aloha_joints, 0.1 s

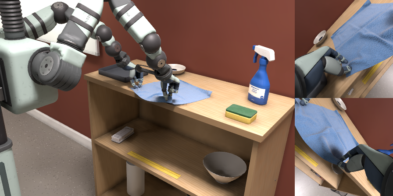R joints 147 -1 -42 126 -40 7 -22, 450 -343 917, -1 1 -100, 100 0 -1, 0, tips 13 33 103, 14 46 104, 6 38 53, -8 36 47. L joints 116 -4 65 87 50 6 -3, 510 -124 892, -9 -19 -98, -98 20 5, 4, tips 13 -27 104, 13 -49 104, 6 -37 62, -8 -34 55. Torso joints 653. Camera -395 -964 1361, 70 60 -39, 65 -76 1
[2.018, -0.073, 1.143, 1.524, 0.865, 0.109, -0.047, 0.05, 0.013, -0.027, 0.104, 0.013, -0.049, 0.104, 0.006, -0.037, 0.062, -0.008, -0.034, 0.055, 2.568, -0.026, -0.736, 2.195, -0.699, 0.119, -0.377, 0.00, 0.013, 0.033, 0.103, 0.014, 0.046, 0.104, 0.006, 0.038, 0.053, -0.008, 0.036, 0.047, 0.653]

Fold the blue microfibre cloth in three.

[2.013, -0.077, 1.138, 1.511, 0.861, 0.103, -0.054, 0.01, 0.014, -0.040, 0.100, 0.014, -0.040, 0.101, 0.006, -0.037, 0.059, -0.008, -0.034, 0.053, 2.569, -0.026, -0.736, 2.196, -0.699, 0.118, -0.377, 0.00, 0.014, 0.041, 0.101, 0.015, 0.038, 0.101, 0.006, 0.037, 0.054, -0.008, 0.036, 0.046, 0.653]
